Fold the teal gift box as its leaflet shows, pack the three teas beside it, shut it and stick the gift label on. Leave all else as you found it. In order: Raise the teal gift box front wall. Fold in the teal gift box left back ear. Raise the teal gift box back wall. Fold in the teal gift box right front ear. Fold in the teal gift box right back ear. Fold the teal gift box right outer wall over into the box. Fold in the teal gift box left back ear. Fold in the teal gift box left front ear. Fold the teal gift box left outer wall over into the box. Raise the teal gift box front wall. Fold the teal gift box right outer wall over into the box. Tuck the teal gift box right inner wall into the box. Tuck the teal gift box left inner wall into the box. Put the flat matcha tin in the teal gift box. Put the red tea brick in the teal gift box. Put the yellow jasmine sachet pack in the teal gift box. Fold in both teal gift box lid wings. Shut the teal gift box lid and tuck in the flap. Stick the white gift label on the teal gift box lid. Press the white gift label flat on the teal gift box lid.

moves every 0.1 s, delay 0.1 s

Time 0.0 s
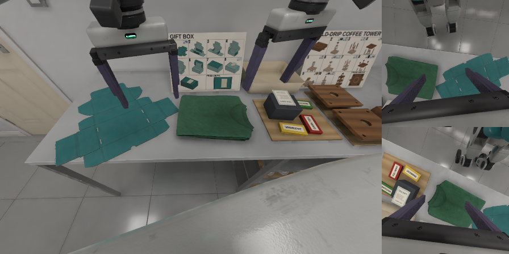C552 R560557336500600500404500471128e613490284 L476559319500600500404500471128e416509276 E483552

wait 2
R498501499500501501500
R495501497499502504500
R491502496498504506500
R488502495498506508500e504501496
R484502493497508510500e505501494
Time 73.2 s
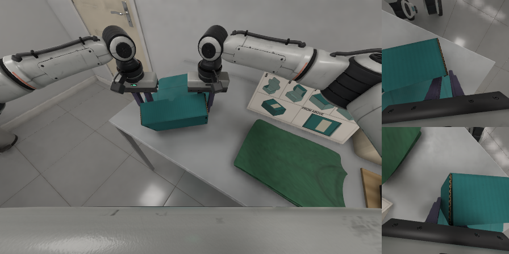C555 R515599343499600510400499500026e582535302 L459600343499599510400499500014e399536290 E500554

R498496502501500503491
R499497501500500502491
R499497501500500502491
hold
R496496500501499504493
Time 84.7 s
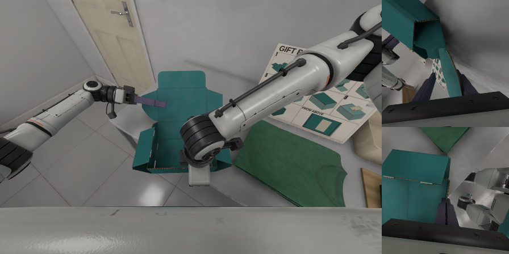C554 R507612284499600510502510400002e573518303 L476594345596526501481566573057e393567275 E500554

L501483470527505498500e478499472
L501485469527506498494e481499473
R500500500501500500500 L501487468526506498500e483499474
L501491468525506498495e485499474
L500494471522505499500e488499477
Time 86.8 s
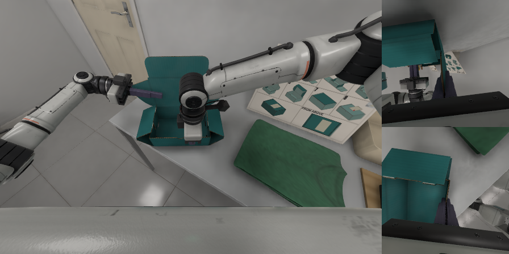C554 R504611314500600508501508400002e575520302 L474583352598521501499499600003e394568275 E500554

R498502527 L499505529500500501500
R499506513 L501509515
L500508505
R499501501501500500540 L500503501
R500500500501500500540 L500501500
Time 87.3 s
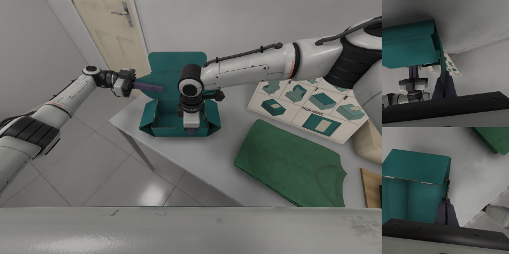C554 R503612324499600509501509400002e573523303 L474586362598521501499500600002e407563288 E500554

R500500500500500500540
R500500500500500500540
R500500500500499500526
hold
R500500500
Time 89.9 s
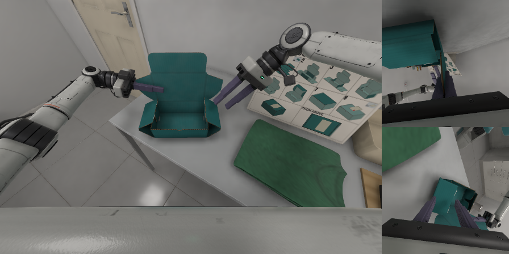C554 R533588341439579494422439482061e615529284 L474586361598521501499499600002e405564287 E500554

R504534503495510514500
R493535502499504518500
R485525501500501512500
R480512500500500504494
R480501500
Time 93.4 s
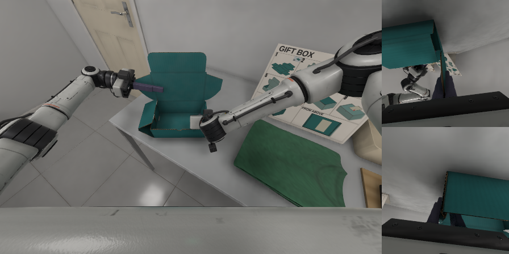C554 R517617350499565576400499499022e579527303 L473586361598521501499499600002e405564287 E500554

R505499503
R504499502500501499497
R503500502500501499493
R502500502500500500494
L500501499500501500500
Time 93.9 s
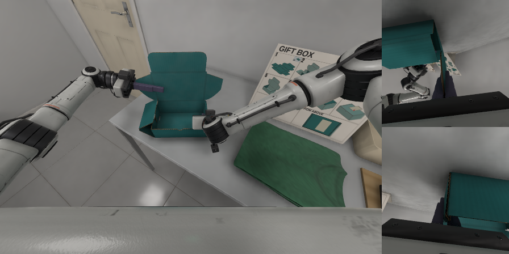C554 R519617351499564576400499499009e581529302 L474586362598521502498499600002e405564287 E500554

hold
hold
hold
L500501499500501500540
L500501499500501500540
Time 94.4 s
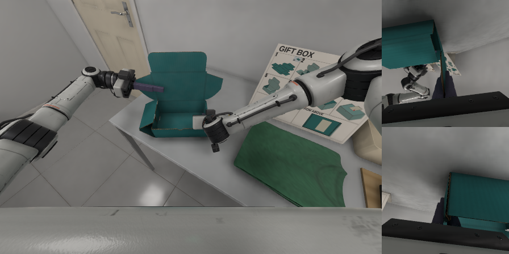C554 R519617351499564576400500499008e581528302 L474586362598521502498499600002e405564286 E500554

L500501499500501500540
R500500500 L500501499500501500540
L500499500500501500530
R499500499
hold
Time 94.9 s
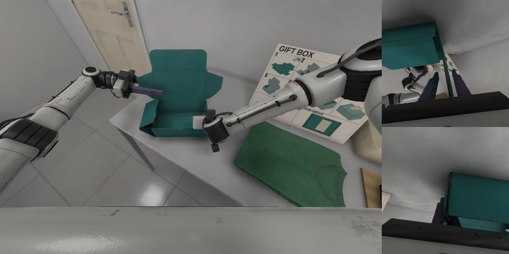C554 R519617351499564577400499499008e581529302 L474586361598521501499500600048e406564287 E500554

hold
L492497500500498500500
L474493500500494500500
L459491500500490499500
L454492500500489499500e468498475
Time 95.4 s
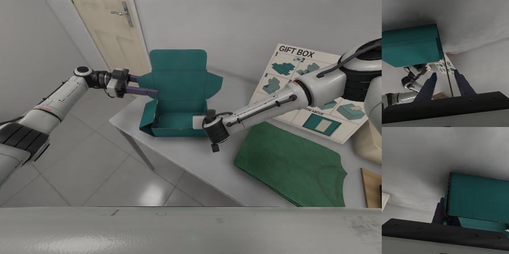C554 R519617351499564576400499499008e581529302 L466584361597521507493499600056e402564284 E500554

L455491500500489500500
L455490500500489500500
L461491493498489501500
L476493478493489505500
L490494467488488508493
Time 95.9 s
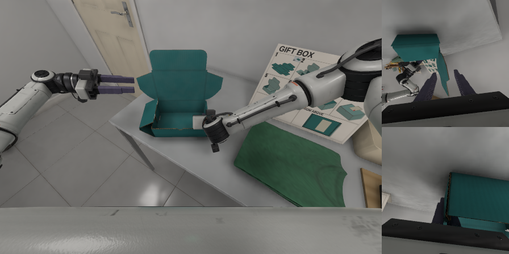C555 R519617351499564576400499499008e581529302 L443580359593523528471502596056e385563269 E500554

L502496466483485511500e465467454
L511499470479483513475e473459464
L519500478479483513500e486465485
L525501487480484513500
L528502492480484513482
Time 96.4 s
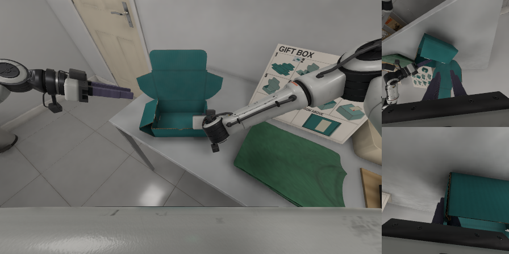C554 R519617351499564577400499499008e581529302 L448579344573555540441522578031e369546248 E500554

L529503493479482513500
L529504494479481514488
L532504496478480515500
L535503497476478516500
L537504498475477516500
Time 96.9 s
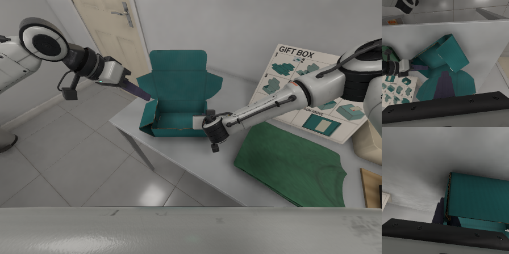C554 R519617351499564576400499499008e581529302 L465580341541586531413527541000e379543270 E500554

L537505499476478516500
L541506501480482514500e569481546
L547507503485486511500
L552508505491492506500
L557509506
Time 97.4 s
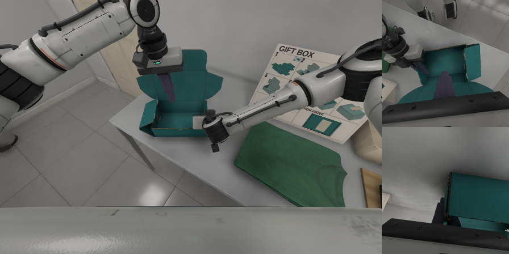C554 R519617351499564576400499499008e581529302 L488583342510599505401510501000e415534299 E500554

L558512507
L557516508
L548527509
L536536510
L520526507
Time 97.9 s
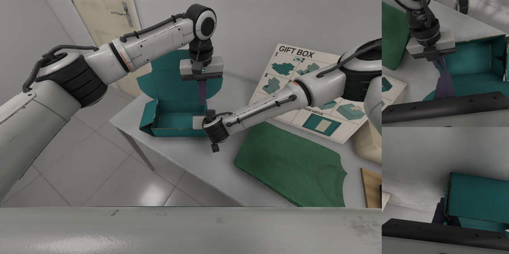C554 R519617351499564576400499499008e581529302 L516594346509600503400509500000e445536304 E500554

L508510503
hold
hold
L500506500e496501500
L500512499e497503500
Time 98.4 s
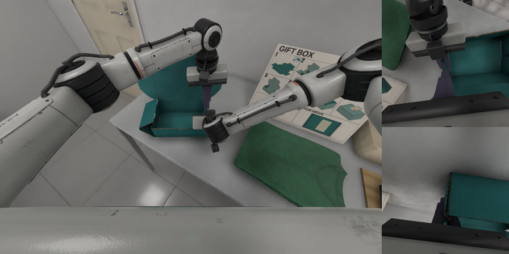C554 R519617351499564576400499499008e581529302 L520598347510599504401510500000e451539303 E500554

L500511499
L500508499
L500506500
L500506500
L500510500
L500514499
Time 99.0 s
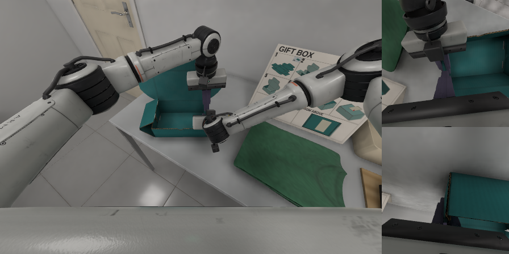C554 R519617351499564576400499499008e581529302 L520602347510599504401510500000e450540303 E500554

L500518499
L500521499
L500522499
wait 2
L499522499
hold
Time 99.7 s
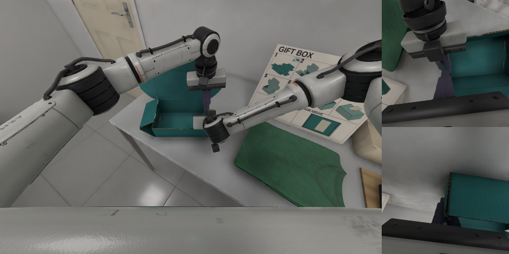C554 R519617352498564576400499499008e582529303 L521602348511599504401511500000e451540304 E500554

hold
L499516499
L499510499
L499505499
L500501499
L500501499
R500499500500500500504
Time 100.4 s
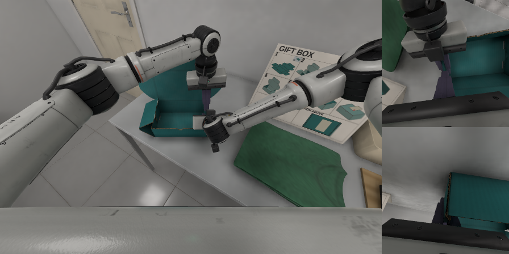C554 R519617351499564576400499499008e581529302 L520601347510599504401510500000e450540303 E500554

L500501499
hold
hold
R500500500500501500497
hold
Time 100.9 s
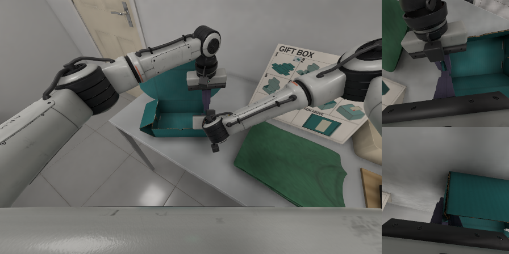C554 R519617351499564577400499499013e581529302 L520602347510599504401510500000e450540303 E500554

hold
R500501500500499500497
hold
hold
hold
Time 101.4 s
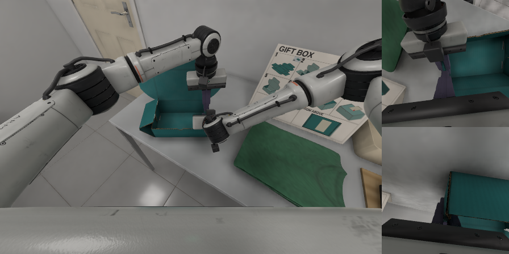C554 R519617351499564577400499499009e581529302 L520602347510599504401510500000e450540303 E500554

hold
hold
R500501500500500501504
hold
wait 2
R500500500500500500497
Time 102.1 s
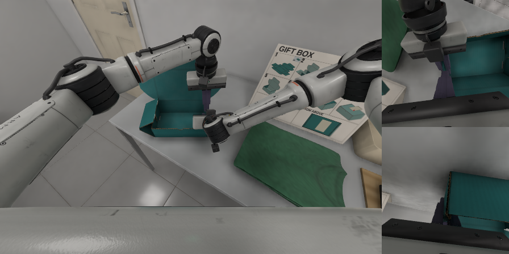C554 R519617351498564577400499499013e582529302 L520602347510599504401510500000e450540303 E500554

hold
hold
hold
hold
R500500500500500500497
hold
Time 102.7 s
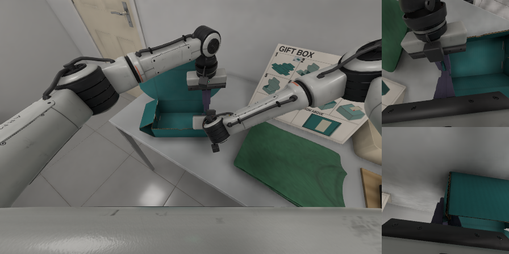C554 R519617351499564577400499499009e582529302 L520602347510599504401510500000e450540303 E500554

hold
R500500500500500500506
hold
hold
hold
L500502500
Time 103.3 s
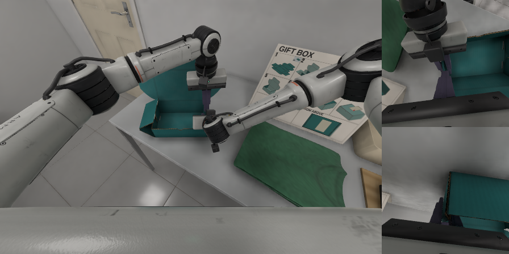C554 R519617351499564577400499499015e582529302 L520602347510599504401510500000e450540303 E500554

L500504500
L501506500
L501507500
hold
L500507500
hold
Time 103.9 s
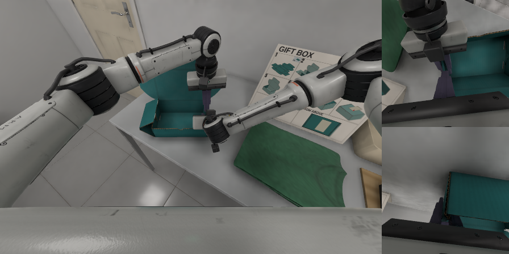C554 R519617351498564577400499499015e582529302 L520602347510599504401510500000e451540303 E500554

hold
hold
R500500501500500500493
hold
hold
hold
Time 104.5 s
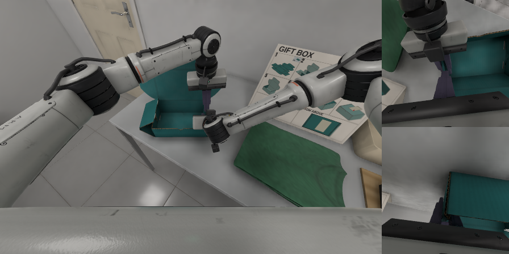C554 R519617351498564577400499499011e582529302 L520602347510599504401510500000e451540303 E500554

L501507500
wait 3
L501503500
L500500500
hold
R500500500500500500505 L501500500
R500500500 L501500500
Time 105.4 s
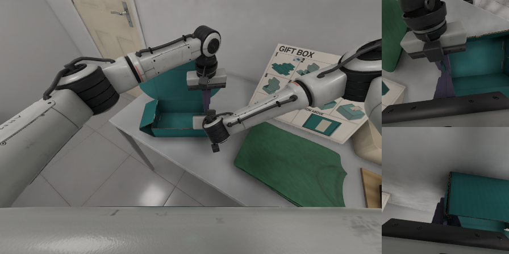C554 R519617351499564577400499499009e582529302 L520602347510599504400510500000e450540303 E500554

hold
hold
R500501500500501500496 L500500500
hold
hold
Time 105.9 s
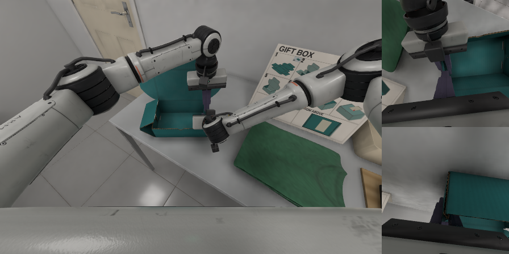C554 R519616351499564577400499500014e581529302 L520602347510599504401510500000e450540303 E500554

hold
hold
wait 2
L500504500
L500508500
L500513500
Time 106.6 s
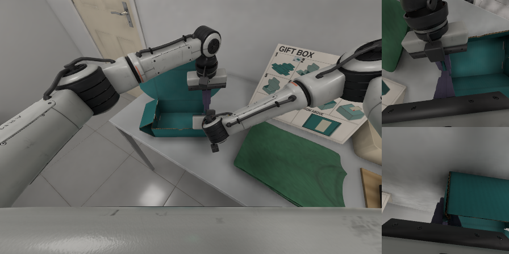C554 R519617351499564577400499500010e581529302 L520602347510599504401510500000e450540303 E500554

L500517500
L500521499
L500523499
L500524499
hold
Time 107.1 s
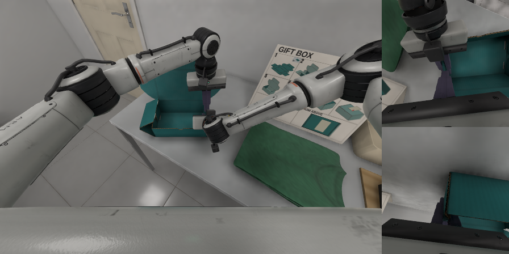C554 R519617352499564577400499499010e582529303 L521602348511599504401511500000e450541304 E500554

hold
hold
hold
hold
L500511499
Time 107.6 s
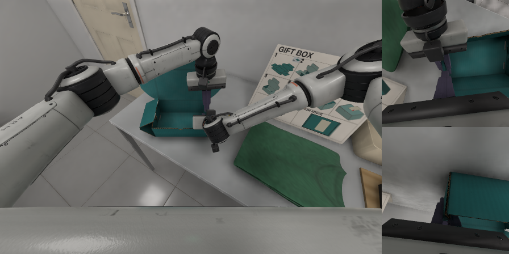C554 R519617352499564577400499499010e582529303 L521602348511599504401511500000e451541304 E500554

L498497499e498495501
L487480499e487488503
R500499500500500500500 L474467499502502500500e471484503
R500499500 L470472499504513498500
L472486499506524496500
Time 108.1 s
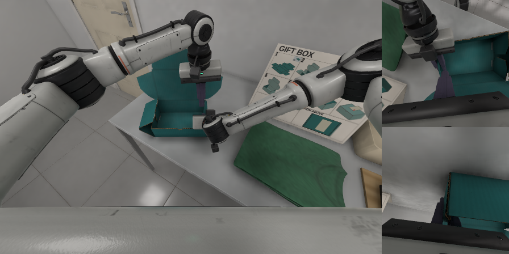C554 R519617351499564577400499499010e581529302 L513593346511599505401511504000e444537304 E500554

L474494499508531495500
L475498497509535494500
L476501496509536494500
L477503497509536494514
L477504497509536494508e465510486
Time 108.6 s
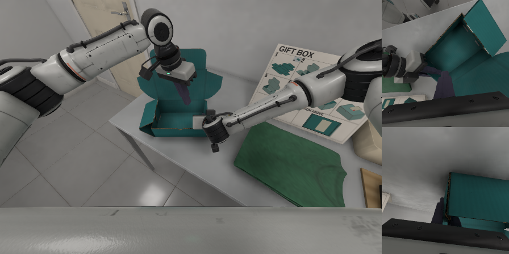C554 R519617351499564577400499499010e582529302 L498590345526596510424514563000e420540300 E500554

L478505496510536494524e467507485
L480508495510536494500e473511485
L483513493509535494540e479514486
L494521491508531495540
L505530490507525496540
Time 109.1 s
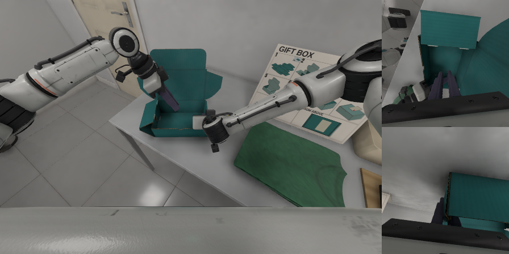C554 R519617351499564577400499499010e582529302 L487596342543590504482504598025e404546292 E500554

L512541492504514498500
L516548495
L517541497
L516529499
L510520501
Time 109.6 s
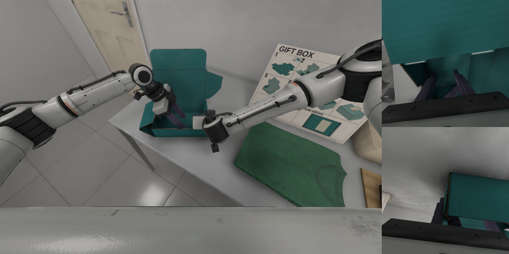C554 R519617351499564577400499500010e581529302 L494617339545589500500500600054e407557290 E500554

L503516501
L500509500
L500506500500500500500
hold
hold
R500500500500500500497
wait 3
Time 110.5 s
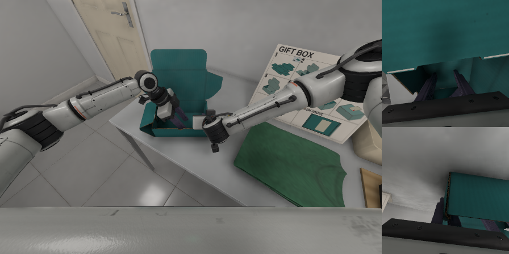C554 R519617351499564577400499499010e581529302 L496621339546589500500500600054e409560291 E500554

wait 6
R499501500500500500504
hold
hold
hold
R501501501500500500497
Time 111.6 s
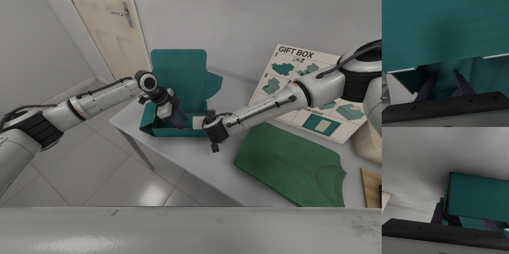C554 R519617351499564577400499499013e581529302 L496621339546589500500500600054e409560291 E500554

hold
hold
hold
hold
hold
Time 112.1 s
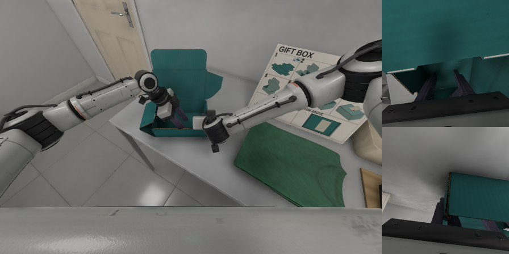C554 R519617351499564577400499499010e582529302 L496621339546589500500500600054e409560291 E500554

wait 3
R500501502
hold
hold
R500501501500500500504
hold
R500501502
R500499506502500500500
R500496510505500500500e502509500
